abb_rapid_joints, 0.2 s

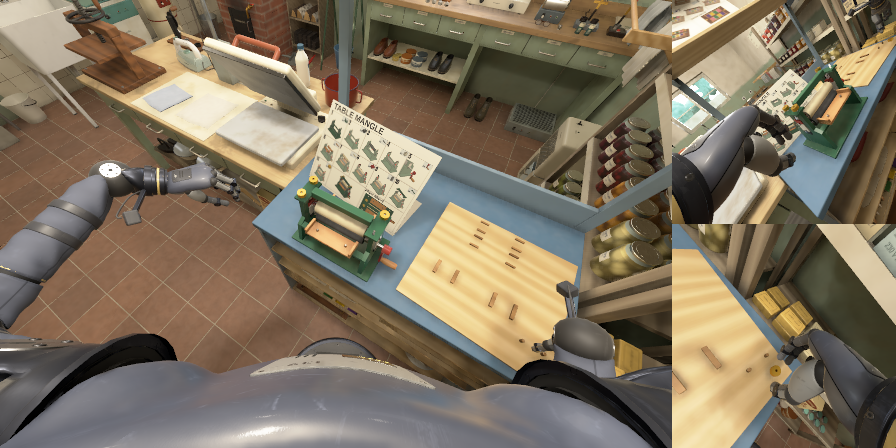R joints -37 12 32 126 -7 -91 82, 186 -498 103, 4 5 -100, -20 -98 -6, 36, tips 15 21 124, 24 72 126, 6 72 126, -10 40 66, -21 39 60. L joints 9 62 -15 95 121 -58 -73, 480 301 251, 18 -40 -90, -37 82 -43, 20, tips 15 -30 125, 24 -64 126, 7 -64 126, -10 -40 66, -22 -39 59. Torso joints 911. Base. Camera 118 4 747, 52 3 -85, 6 -100 0
T_ROB_R: MoveAbsJ [-36.5,11.5,31.7,126.1,-6.6,-91.5,81.9], vmax, fine, tool0;
T_ROB_R: g_MoveTo 36.1;
T_ROB_R: Set_thumb [14.9,20.9,124.5];
T_ROB_R: Set_index [24.2,71.6,125.6];
T_ROB_R: Set_middle [6.0,72.3,125.5];
T_ROB_R: Set_ring [-10.0,40.3,66.0];
T_ROB_R: Set_little [-21.2,38.7,59.9];
T_ROB_L: MoveAbsJ [9.4,62.2,-14.8,95.2,120.6,-58.3,-73.2], vmax, fine, tool0;
T_ROB_L: g_MoveTo 19.5;
T_ROB_L: Set_thumb [14.6,-29.6,124.6];
T_ROB_L: Set_index [23.9,-64.1,125.6];
T_ROB_L: Set_middle [6.7,-64.3,125.8];
T_ROB_L: Set_ring [-9.8,-40.5,66.0];
T_ROB_L: Set_little [-21.5,-39.2,59.4];
Set_torso [910.9];
Set_base [0.0,0.0,0.0];

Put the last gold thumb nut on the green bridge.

T_ROB_R: MoveAbsJ [-38.8,11.1,34.0,126.1,-7.9,-90.7,82.1], vmax, fine, tool0;
T_ROB_R: g_MoveTo 36.3;
T_ROB_R: Set_thumb [15.0,20.8,124.5];
T_ROB_R: Set_index [24.2,71.8,125.6];
T_ROB_R: Set_middle [6.0,73.1,125.6];
T_ROB_R: Set_ring [-10.0,40.2,65.9];
T_ROB_R: Set_little [-20.9,38.7,59.9];
T_ROB_L: MoveAbsJ [9.4,62.2,-14.9,95.2,120.6,-58.3,-73.2], vmax, fine, tool0;
T_ROB_L: g_MoveTo 19.8;
T_ROB_L: Set_thumb [14.6,-29.1,124.5];
T_ROB_L: Set_index [23.9,-64.5,125.6];
T_ROB_L: Set_middle [6.7,-64.7,125.7];
T_ROB_L: Set_ring [-9.8,-40.2,65.3];
T_ROB_L: Set_little [-21.1,-39.0,59.4];
Set_base [0.0,-0.1,0.0];
